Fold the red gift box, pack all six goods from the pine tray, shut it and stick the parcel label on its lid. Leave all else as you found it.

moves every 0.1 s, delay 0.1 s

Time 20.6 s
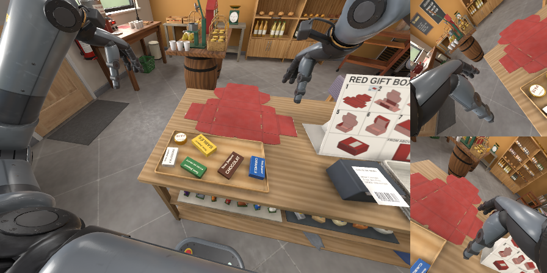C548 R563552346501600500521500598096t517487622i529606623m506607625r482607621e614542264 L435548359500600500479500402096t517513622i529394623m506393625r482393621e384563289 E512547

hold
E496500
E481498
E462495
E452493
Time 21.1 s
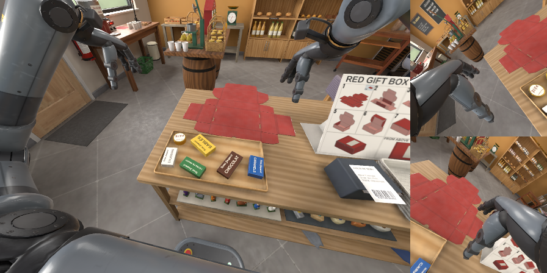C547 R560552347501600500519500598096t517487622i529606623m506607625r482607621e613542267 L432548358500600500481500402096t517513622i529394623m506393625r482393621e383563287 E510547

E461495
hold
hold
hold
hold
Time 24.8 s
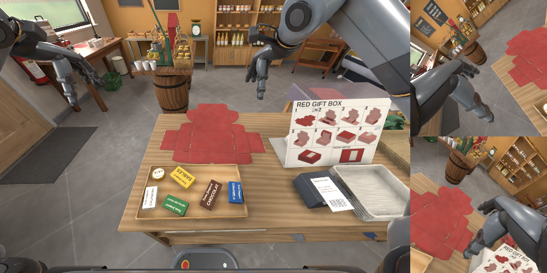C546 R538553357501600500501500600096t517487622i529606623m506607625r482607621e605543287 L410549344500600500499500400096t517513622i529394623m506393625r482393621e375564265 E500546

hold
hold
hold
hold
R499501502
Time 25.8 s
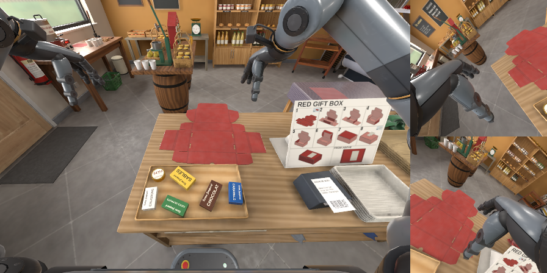C546 R533554357490600500502500600096t517487622i529606623m506607625r482607621e605544288 L410548344500600500499500400096t517513622i529394623m506393625r482393621e375564266 E500546

R471509498498503520500e502509499
R468508495496505524500e502509498
R465506493493506527500e502510498
R462504492490507531500e503511497
R460500490488508535500e503512496
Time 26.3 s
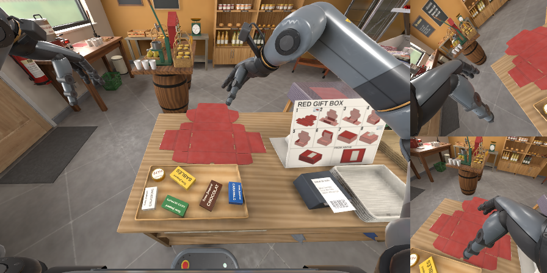C546 R513557354449586495508511599096t517487622i529606623m506607625r482607621e606549287 L410548344500600500499500400096t517513622i529394623m506393625r482393621e375564265 E500546

R461497488484510538500e505515495
R464492488479511541500e504515495
R469487490474512544500e504517494
R475483493470514546500e504517493
R483482497466515547500e503518493
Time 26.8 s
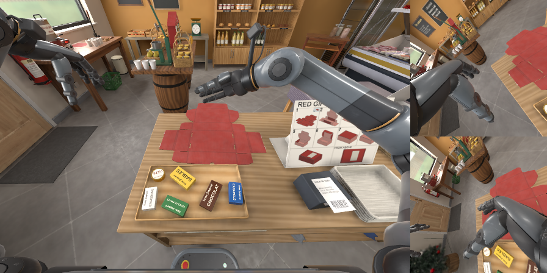C546 R492551348403522490503554584096t517487622i529606623m506607625r482607621e607556285 L410548344500600500499500400096t517513622i529394623m506393625r482393621e375564265 E500546

R492480502461515548500e503518492
R500481507457514550500e503518492
R508485513455514551500e502518493
R515490519452513552500e501518494
R521495522451512553500
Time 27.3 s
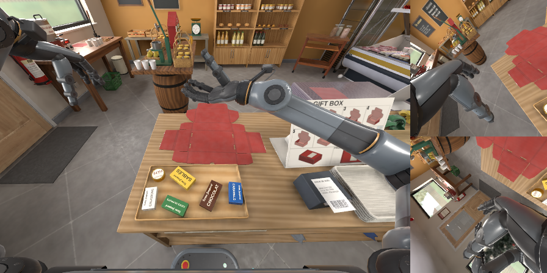C546 R493538355433438542442578523096t517487622i529606623m506607625r482607621e609567280 L410548344500600500499500400096t517513622i529394623m506393625r482393621e375564265 E500546

R524503523451512553500e497517496
R524511522451512554500e495515499
R522519520452511554500e494514502
R518528517454511552500e492514504
R514534513456512551500e490512506
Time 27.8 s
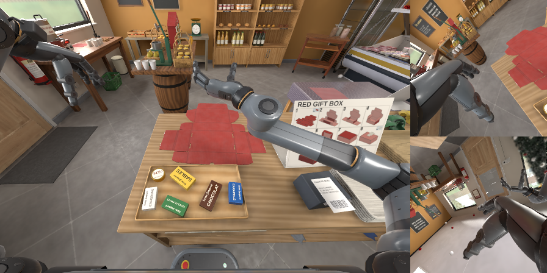C546 R506545368498468595400506500096t517487622i529606623m506607625r482607621e607574280 L410548344500600500499500400096t517513622i529394623m506393625r482393621e375564265 E500546

R510539507458514548500e489511507
R506544500460515544500e489510507
R502546494462516540500e489509507
R499546488464517536500e489508508
R497545483468517531500e489507507
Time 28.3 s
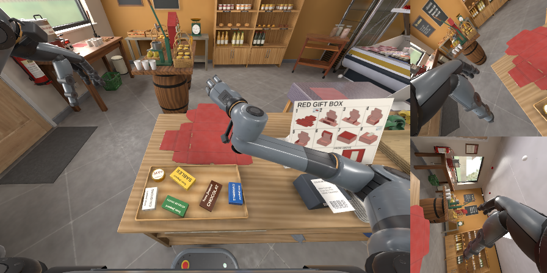C546 R511571369516552584433444548096t517487622i529606623m506607625r482607621e602580283 L410549344500600500499500400096t517513622i529394623m506393625r482393621e375565265 E500546

R497542480471518526500e490507507
R497538477473518521500e490506507
R497533477476517517500e490505506
R498529477480516513500e491504505
R499524478483515509500e492504504
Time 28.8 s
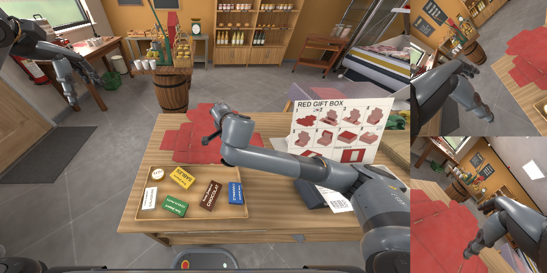C546 R509596354505592539483462591096t517487622i529606623m506607625r482607621e596584286 L410548344500600500499500400096t517513622i529394623m506393625r482393621e375564265 E500546

R500520480485513507500e493503504
R500516482488511505500e494502503
R500512486491508503500e495502503
R500507490494506502500e497501502
R500504494497504501500e498501502
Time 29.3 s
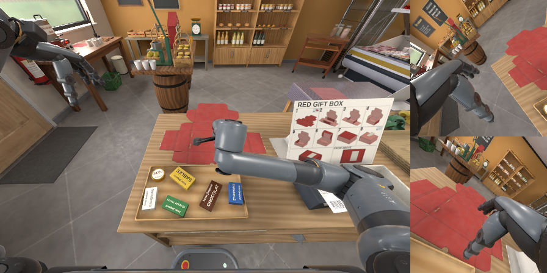C546 R509604345502598519503481598096t517487622i529606623m506607625r482607621e594586288 L410549344500600500499500400096t517513622i529394623m506393625r482393621e375564265 E500546

hold
hold
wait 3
Rm500487500r500495501
Rm500461491r502473499
Ri500499500m500444469r505441478
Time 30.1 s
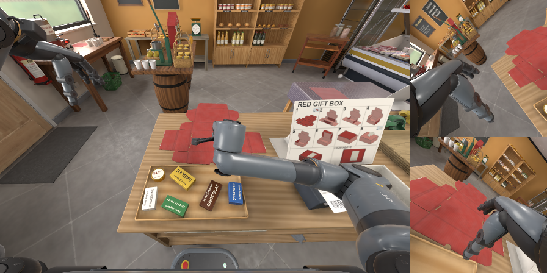C546 R509604344501598518506482598096t517487622i529606623m506604625r482606621e593586288 L410548344500600500499500400096t517513622i529394623m506393625r482393621e375564265 E500546

Rm500454455r504441453
Rm500477461r502465449
hold
Rm500498493r500499491
Rm500499498r500500497
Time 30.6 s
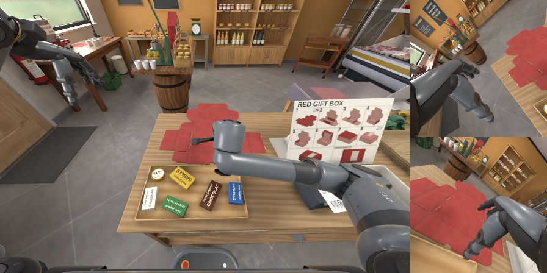C546 R509604344501598518506482598071t517487622i529605624m506544577r487540570e593586288 L410548344500600500499500400096t517513622i529394623m506393625r482393621e375564265 E500546

Rt500504501i499491501 L503502501500502500500t500496501i500504501m500504500r500505500
R501502500t500510502i499485502r500501498 L508507503500505500500t500491502i499509501m500510500r501510500e498496495
R502503499t500511501i499485497 L515512506500509500500t500490501i499511501m500512500r501512500e497495494
R503504499t500511500i499487491 L520517508500513500500i500505500m500511500r501510500e500503500
R503505500t500510495i499488485 L523521510500515500500t500496500i500505500m500505500r500505500
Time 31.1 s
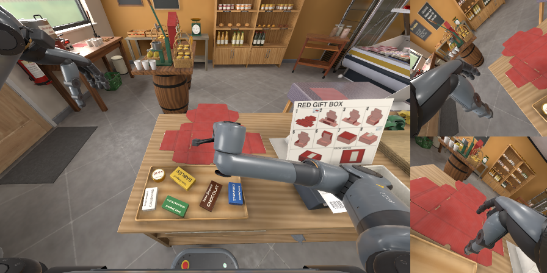C546 R509606344501598518506482598055t517496624i528591625m506544575r487540567e594586287 L413552346500600500491500400086t517505624i528403625m506402625r483402621e374564264 E500546

R502504500t500512488i499489488 L524521511500516500500i500501500m500501500r500503500
R502504500t500513485i500496493 L525520510500516499500t500487501i499508501m500503500
R502504499t500511489i500497498 L525520509500516499500t500498500i500501500m500501500
R503503499t500501499i500498499 L525520509501516500500t500490500i500506500m500504500
R503503499t500507501i499490497m500500498r500500498 L524520510501516500500t500503499i500499499m500499500
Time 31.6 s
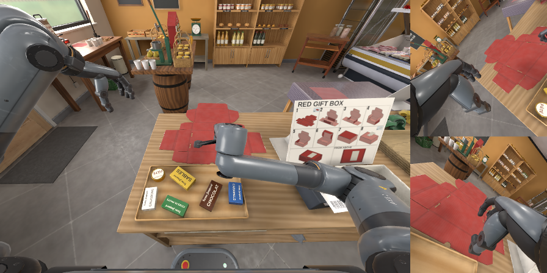C546 R511607344501598518506482598028t517515609i527577609m506543575r487540567e595586286 L427563351500600499462499408069t517495624i527410625m506409625r483408621e377569269 E500546

R503504499t500502498i500498500m500501500r500500499 L524520511500516500500m500499500
R503504500t500501497m500500501r500500501 L524521510500516499500i500497500m500499500e513515514
R503504500t500499498m500500501r500500501 L524521509500515499500e515517514
R502504499t500500499 L525521509500515500500
R502504499 L525520510501516500500
